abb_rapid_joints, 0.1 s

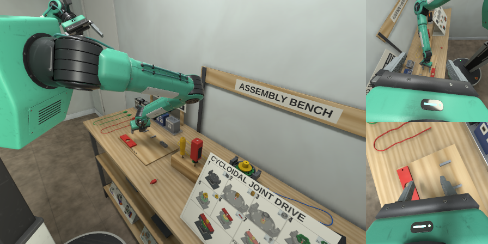R joints 65 42 -112 95 -154 28 57, 587 -166 75, 46 36 -81, 61 -79 0, 69. L joints 68 24 -39 101 -70 88 -60, 525 6 602, -25 -78 -57, -77 52 -37, 110. Torso joints 893. Base. Camera -357 -576 721, 86 12 -50, 16 -99 4
T_ROB_R: MoveAbsJ [65.1,42.0,-112.3,95.4,-153.6,27.5,56.6], vmax, fine, tool0;
T_ROB_R: g_MoveTo 68.9;
T_ROB_L: MoveAbsJ [67.9,24.2,-39.3,101.0,-70.3,88.0,-59.6], vmax, fine, tool0;
T_ROB_L: g_MoveTo 110.0;
Set_torso [893.0];
Set_base [0.0,0.0,0.0];

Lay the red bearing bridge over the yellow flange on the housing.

T_ROB_R: MoveAbsJ [64.0,39.3,-112.8,96.3,-152.6,26.4,50.7], vmax, fine, tool0;
T_ROB_L: MoveAbsJ [68.1,24.2,-39.3,101.0,-70.2,88.0,-59.5], vmax, fine, tool0;
Set_torso [891.4];
Set_base [0.1,-0.2,0.0];
